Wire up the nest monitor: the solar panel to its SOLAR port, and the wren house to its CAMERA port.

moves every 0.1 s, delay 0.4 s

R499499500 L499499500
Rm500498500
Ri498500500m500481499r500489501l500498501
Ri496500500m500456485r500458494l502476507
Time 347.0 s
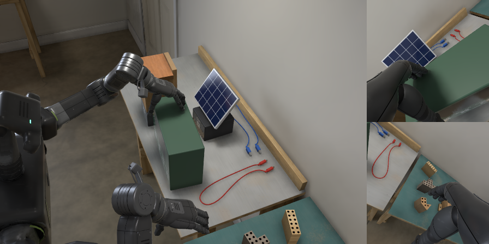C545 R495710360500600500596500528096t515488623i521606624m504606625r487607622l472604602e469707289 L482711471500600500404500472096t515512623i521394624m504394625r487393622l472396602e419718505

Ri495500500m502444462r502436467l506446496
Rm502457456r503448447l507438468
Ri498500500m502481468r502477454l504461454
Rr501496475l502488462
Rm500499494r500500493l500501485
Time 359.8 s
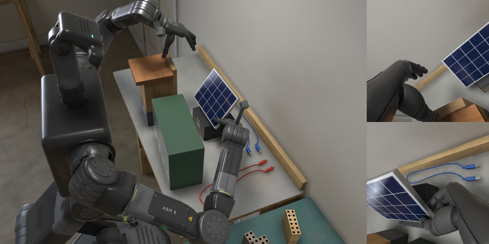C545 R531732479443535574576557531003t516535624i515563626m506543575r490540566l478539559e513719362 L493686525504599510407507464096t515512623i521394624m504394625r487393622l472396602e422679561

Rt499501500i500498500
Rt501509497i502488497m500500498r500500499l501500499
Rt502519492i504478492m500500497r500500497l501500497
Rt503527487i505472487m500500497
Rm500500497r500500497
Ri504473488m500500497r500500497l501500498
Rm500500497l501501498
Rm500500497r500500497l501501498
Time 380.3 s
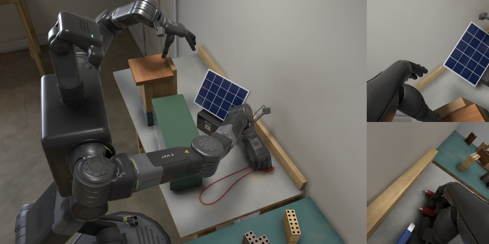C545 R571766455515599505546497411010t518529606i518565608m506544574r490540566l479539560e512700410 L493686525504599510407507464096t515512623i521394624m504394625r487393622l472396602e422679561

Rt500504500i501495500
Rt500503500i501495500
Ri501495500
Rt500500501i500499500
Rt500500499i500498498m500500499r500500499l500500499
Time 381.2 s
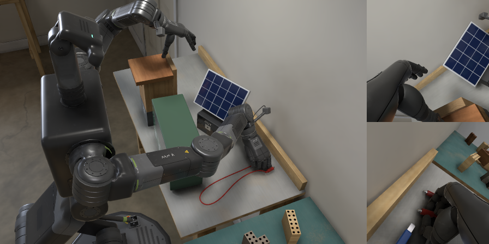C545 R571766455515599505546497411003t518533606i519558608m506544574r490540566l479539560e512700410 L493686525504599510407507464096t515512623i521394624m504394625r487393622l472396602e422679561

Ri501495499m500500497
Rm500500497r500500497
Rm500500497r500500497l500500498
hold
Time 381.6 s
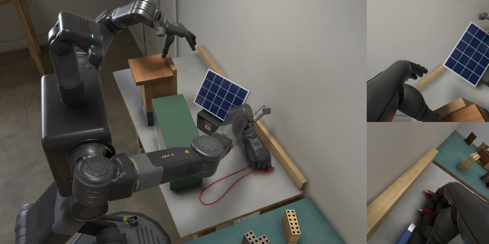C545 R571766455515599504546497411001t518534605i519557607m506544570r490540562l479539557e512700410 L493686525504599510407507464096t515512623i521394624m504394625r487393622l472396602e422679561

Rm500500497r500501497l500500498
hold
hold
R500497499m500501498r500501499l500501499
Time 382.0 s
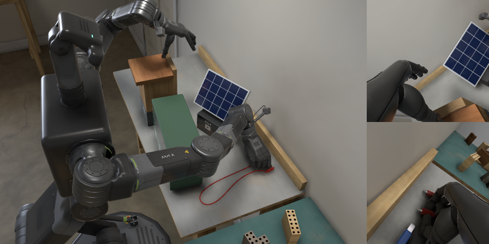C545 R571766455515599504546497411001t518534606i519557608m506544566r490540559l479539553e512700410 L493686525504599510407507464096t515512623i521394624m504394625r487393622l472396602e422679561

R500494499
R500491499
R500490499r499501499l500501499
R499490499t500502499i500497498r499502500l500501500
R498489499t500501500i500498499m500500502r500501501l500501501
R499489499m500499503r500500503l500500502
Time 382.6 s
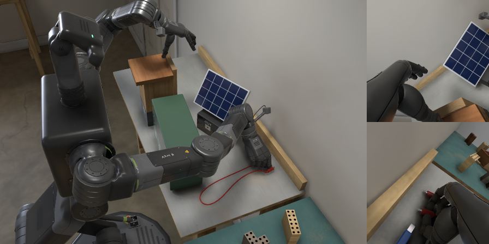C545 R572765455515599504546497411002t518534606i519557608m506545563r490541557l479540552e513700409 L493686525503599510407507464096t515512623i521394624m504394625r487393622l472396602e422679561

R500490499t500501499m500499504l500500502
R499490499r500499502l501499502
R498489498
R499489498
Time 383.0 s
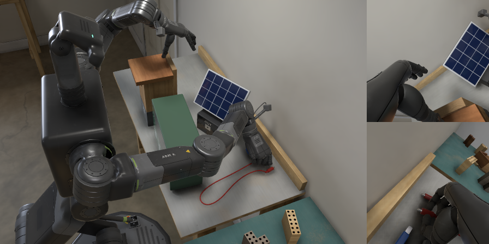C545 R572761455515599504546497411002t518534606i518557608m506545564r490543557l478541552e514697408 L493686525504599510407507464096t515512623i521394624m504394625r487393622l472396602e422679561

R499490498
R499493499
hold
hold
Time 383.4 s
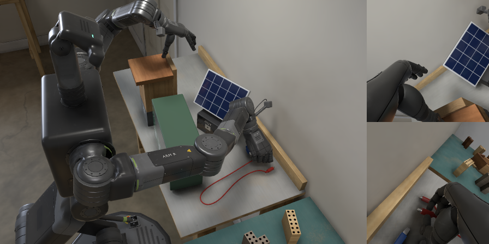C545 R571757455515599504546497411002t518534606i518557608m506544567r490541560l479540554e515695407 L493686525504599510407507464096t515512623i521394624m504394625r487393622l472396602e422679561

R500499499
hold
hold
hold
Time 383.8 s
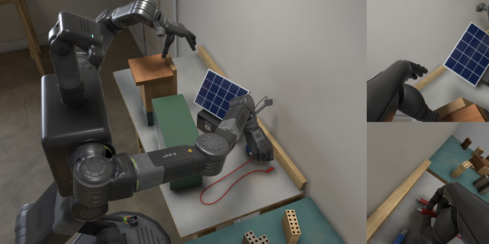C545 R572755455515599504546497411002t518534606i518557608m506544567r490541560l479540554e515695406 L493686525504599510407507464096t515512623i521394624m504394625r487393622l472396602e422679561

Re500493502
Re501486504
R499498499e501484505
Re500485505
Re499485506
hold
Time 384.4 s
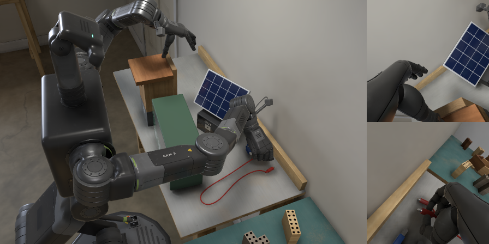C545 R572755455515599504546497411002t518534606i518557608m506544567r490541560l479540554e516692407 L493686525504599510407507464096t515512623i521394624m504394625r487393622l472396602e422679561

hold
hold
R496498498502500502500
R492496497504499504500
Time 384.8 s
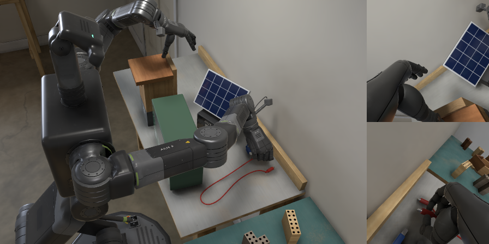C545 R571755455516599504546497411002t518534606i518557608m506544567r490541560l479540554e516686409 L493686525504599510407507464096t515512623i521394624m504394625r487393622l472396602e422679561

R488494496507498506500
R485493496509497508500e511496473
R485492497510497509500
R485491497510497510500
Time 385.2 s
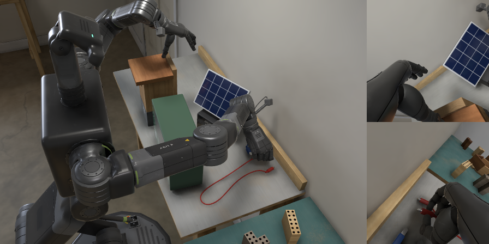C545 R570755455514599506546499411002t518534606i518557608m506544567r490541560l479540554e517685406 L493686525504599510407507464096t515512623i521394624m504394625r487393622l472396602e422679561

R484492497510497510500
R483492497510497510500
R482494498509497509500
R482495500509497509500
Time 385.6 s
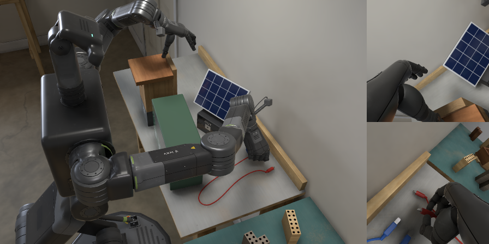C545 R564753454502598519549515414002t518534606i518557608m506544567r490541560l479540554e521684395 L493686525504599510407507464096t515512623i521394624m504394625r487393622l472396602e422679561

R480498504508498508500
R479500506508498508500
R478503508507498507500
R478504509507498507500
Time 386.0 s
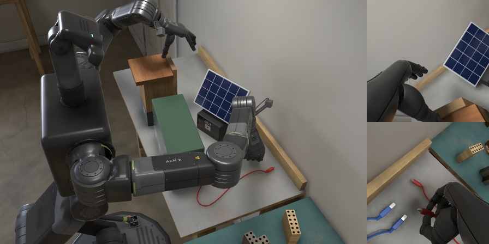C545 R557750454488594532549533419002t518534606i518557608m506544567r490541560l479540554e523683385 L493686525504599510407507464096t515512623i521394624m504394625r487393622l472396602e421679561

R476504511507497507500
R476504511507497507500
R476505511507498507500
R477504510507498506500
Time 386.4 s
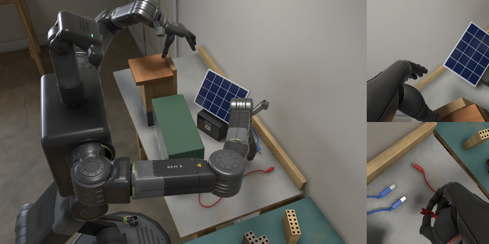C545 R548751458478588541547547425002t518534606i518557608m506544567r490541560l479540554e523686382 L493686525504599510407507464096t515512623i521394624m504394625r487393622l472396602e421679561

R477504511506498506500
R478503512506498505500
R478502514505499504500
R480502515503499503500
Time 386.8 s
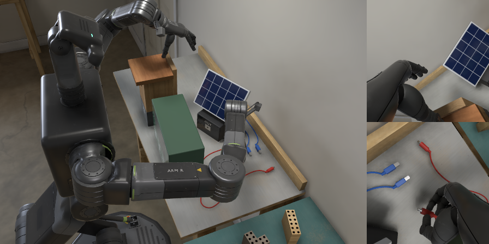C545 R538753463468581549544558432002t518534606i518557608m506544567r490541560l479540554e523690381 L493686525504599510407507464096t515512623i521394624m504394625r487393622l472396602e421679561

R479501517
R480501517501500501500
R481502517
R481502518
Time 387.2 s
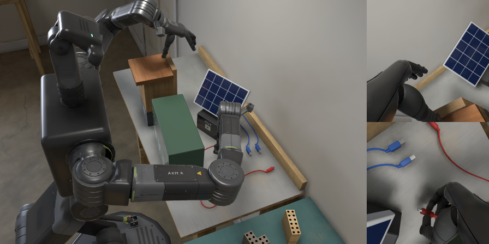C545 R528754470461575554542566438002t518534606i518557608m506544567r490541560l479540554e522693383 L493686525504599510407507464096t515512623i521394624m504394625r487393622l472396602e421679561

R481502518
R482501517
R486501513
R490500508
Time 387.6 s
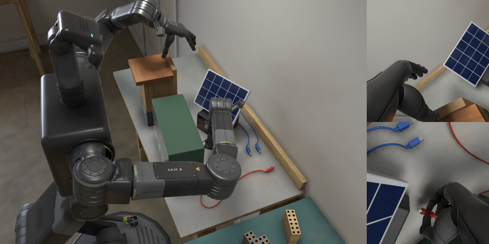C545 R520755478460574554541567438002t518534606i518557608m506544567r490541560l479540554e521695390 L493686525504599510407507464096t515512623i521394624m504394625r487393622l472396602e421679561

hold
R498499500
hold
hold
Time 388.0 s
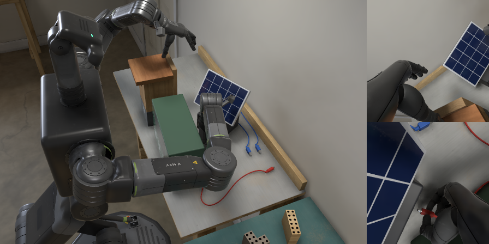C545 R514756484460574554541567438002t518534606i518557608m506544567r490541560l479540554e519696396 L493686525504599510407507464096t515512623i521394624m504394625r487393622l472396602e422679561

hold
hold
hold
hold
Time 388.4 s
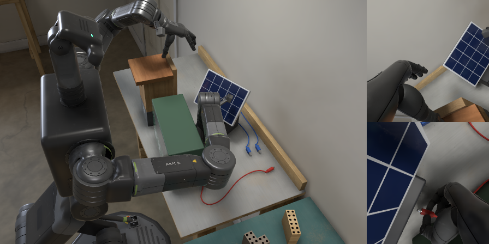C545 R514756485460574554541567438002t518534606i518557608m506544567r490541560l479540554e519696396 L493686525504599510407507464096t515512623i521394624m504394625r487393622l472396602e422679561

hold
hold
hold
hold
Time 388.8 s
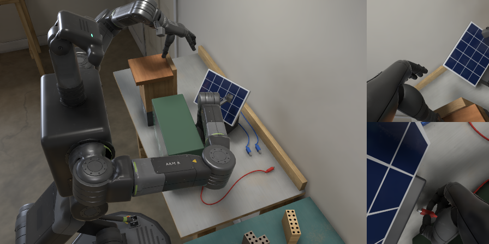C545 R513756485460574554541567438002t518534606i518557608m506544567r490541560l479540554e519696396 L493686525504599510407507464096t515512623i521394624m504394625r487393622l472396602e422679561

hold
hold
hold
hold
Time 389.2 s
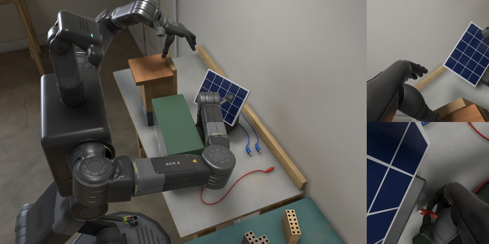C545 R513756485460574554541567438002t518534606i518557608m506544567r490541560l479540554e519696396 L493686525504599510407507464096t515512623i521394624m504394625r487393622l472396602e422679561

hold
hold
hold
hold
hold
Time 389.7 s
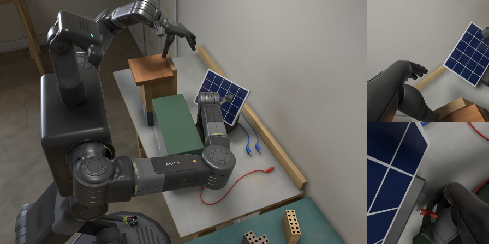C545 R514756485460574554541567438002t518534606i518557608m506544567r490541560l479540554e519696396 L493686525504599510407507464096t515512623i521394624m504394625r487393622l472396602e422679561

hold
hold
hold
hold
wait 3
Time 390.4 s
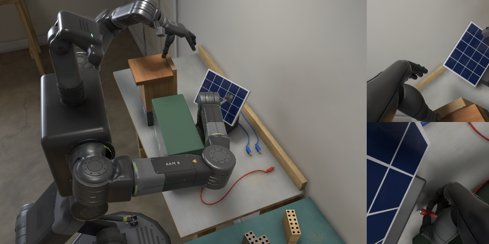C545 R514756485460574554541567438002t518534606i518557608m506544567r490541560l479540554e519696396 L493686525504599510407507464096t515512623i521394624m504394625r487393622l472396602e422679561

hold
hold
hold
hold
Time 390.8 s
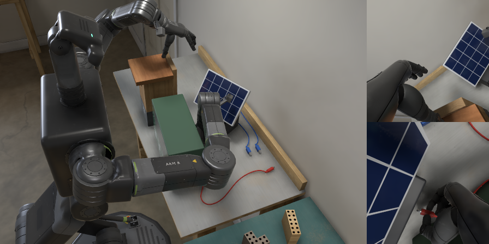C545 R514756485460574554541567438002t518534606i518557608m506544567r490541560l479540554e519696396 L493686525504599510407507464096t515512623i521394624m504394625r487393622l472396602e422679561

hold
hold
hold
hold
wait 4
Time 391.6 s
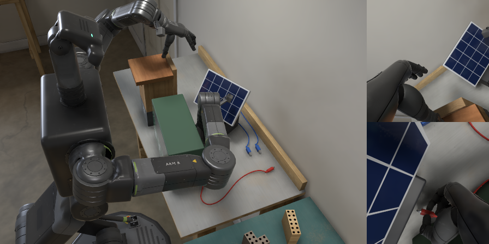C545 R514756485460574554541567438002t518534606i518557608m506544567r490541560l479540554e519696396 L493686525504599510407507464096t515512623i521394624m504394625r487393622l472396602e422679561

hold
hold
hold
hold
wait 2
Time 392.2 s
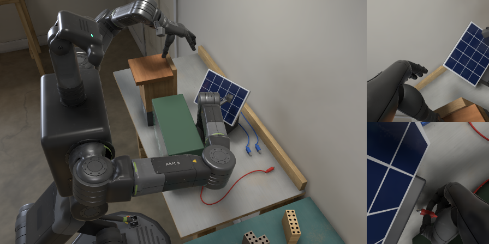C545 R514756485460574554541567438002t518534606i518557608m506544567r490541560l479540554e519696396 L493686525504599510407507464096t515512623i521394624m504394625r487393622l472396602e422679561

hold
hold
hold
hold
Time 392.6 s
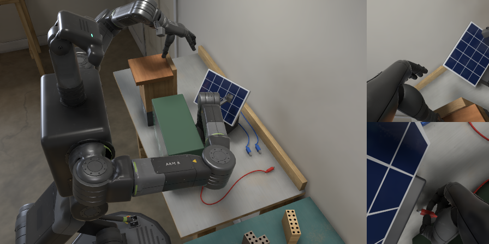C545 R514756485460574554541567438002t518534606i518557608m506544567r490541560l479540554e519696396 L493686525504599510407507464096t515512623i521394624m504394625r487393622l472396602e422679561

hold
hold
Rt499502500i501496498m500500501
hold
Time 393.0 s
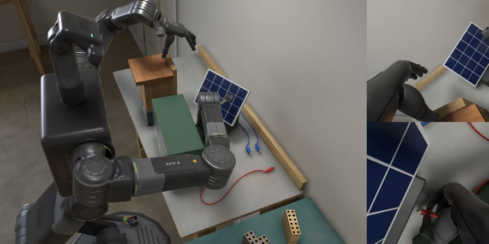C545 R514756485460574554541567438002t518534606i518557608m506544567r490541560l479540554e519696396 L493686525504599510407507464096t515512623i521394624m504394625r487393622l472396602e422679561

hold
Rt500503498m500500499
Ri500496498
Re503486503
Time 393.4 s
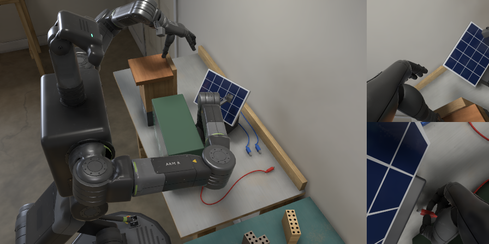C545 R514756485460574554541567438002t517534606i519557608m506544568r490541560l479540554e519696396 L493686525504599510407507464096t515512623i521394624m504394625r487393622l472396602e422679561

Re504476504
Rr500500499e503473506
Rl500501499e501475506
hold
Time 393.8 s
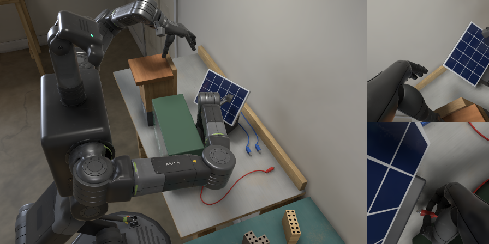C545 R513756485460574554541567438001t517534606i518556608m507544567r490541560l479540554e519694396 L493686525504599510407507464096t515512623i521394624m504394625r487393622l472396602e422679561

Rm500500499
hold
hold
hold
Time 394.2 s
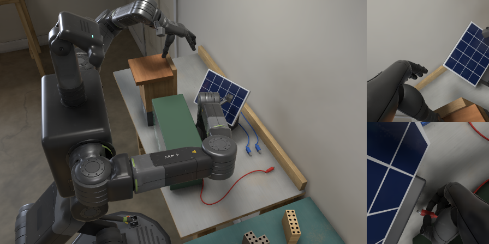C545 R514756485461574555541567438001t517534606i518557608m507544567r490541559l479540554e520684398 L493686525504599510407507464096t515512623i521394624m504394625r487393622l472396602e422679561

R500498499501501500500t501505498i501495498m500501499r500501499
R500498499503502500500i501494497m500501498r500501498l500500499
R501499499505504501500t501506497l500501498
R501499500507505502500m500500498r500501498
R501499500508505503500
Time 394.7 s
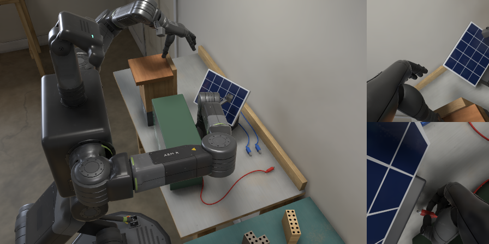C545 R514756485461574555541568439001t517534606i518556608m507544566r490542559l479541553e520684398 L493686525504599510407507464096t515512623i521394624m504394625r487393622l472396602e422679561

R501499500508505502500
R502499499507505502500
R502498500507505502500
R501498500507506502500
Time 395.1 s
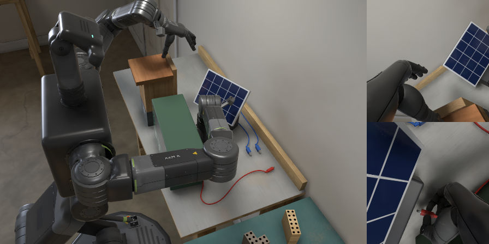C545 R514756485463566565534575443001t517534606i519556608m507545563r490543556l478542551e521686393 L493686525504599510407507464096t515512623i521394624m504394625r487393622l472396602e422679561

R500499500507505502500
R501499499506504502500
R500499499504503501500
hold
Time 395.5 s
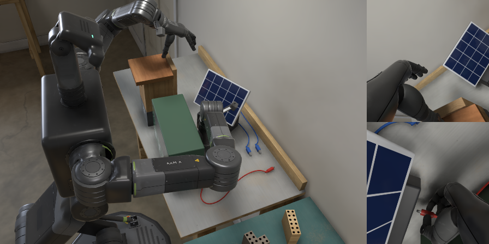C545 R515755486466560573529580448001t517535606i519556608m507545563r490543556l478542551e522689388 L493686525504599510407507464096t515512623i521394624m504394625r487393622l472396602e422679561

hold
hold
hold
hold
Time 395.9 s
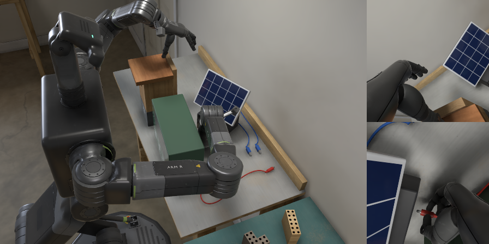C545 R516755486468555578525584451001t517535606i518556608m507545563r490543556l478542551e523690385 L493686525504599510407507464096t515512623i521394624m504394625r487393622l472396602e422679561

Ri501493497
Rt501506498
Ri501493496
hold
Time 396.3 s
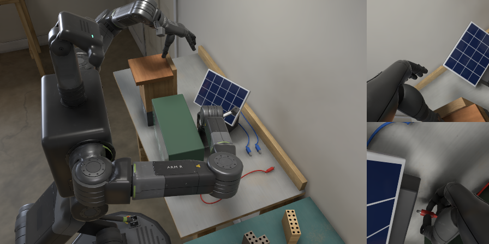C545 R516755486468555578525584451001t517535606i518556608m507545563r490543556l478542551e523690385 L493686525504599510407507464096t515512623i521394624m504394625r487393622l472396602e422679561

Rt501507497i502492496
hold
hold
Rt501508497i501492495
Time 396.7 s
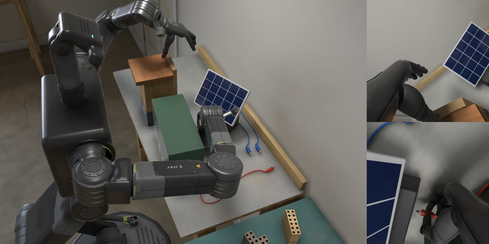C545 R516755486468555578525584451001t517535606i518556609m507544563r490543556l478542551e523690385 L493686525504599510407507464096t515512623i521394624m504394625r487393622l472396602e422679561

hold
hold
Rt501508496i501491495
hold
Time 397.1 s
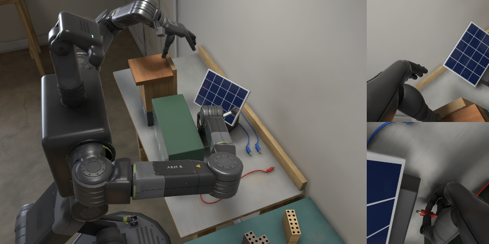C545 R516755486468555578525584451000t517535606i520556609m507544563r490543556l478542551e523690385 L493686525504599510407507464096t515512623i521394624m504394625r487393622l472396602e422679561

hold
hold
hold
hold
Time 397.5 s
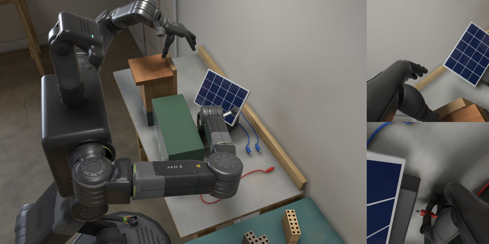C545 R516755486468555578525584451000t518535606i518556609m507544563r490543556l478542551e523690385 L493686525504599510407507464096t515512623i521394624m504394625r487393622l472396602e422679561

hold
hold
hold
hold
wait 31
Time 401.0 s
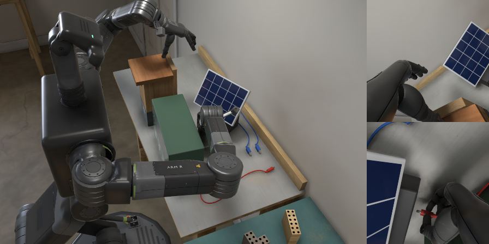C545 R516755486468555578525584451000t518535606i518556609m507544563r490543556l478542551e523690385 L493686525504599510407507464096t515512623i521394624m504394625r487393622l472396602e422679561

hold
hold
hold
hold
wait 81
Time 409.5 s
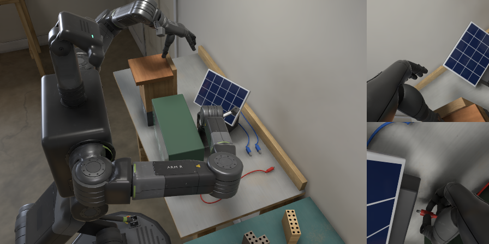C545 R516755486468555578525584451000t518535606i518556609m507544563r490543556l478542551e523690385 L493686525504599510407507464096t515512623i521394624m504394625r487393622l472396602e422679561

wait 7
R500498500501500500500
R501498500502501499500
R501498500502501498500
R501498500502501498500
R501498500502501498500
R501498500
R500499500501501499500
hold
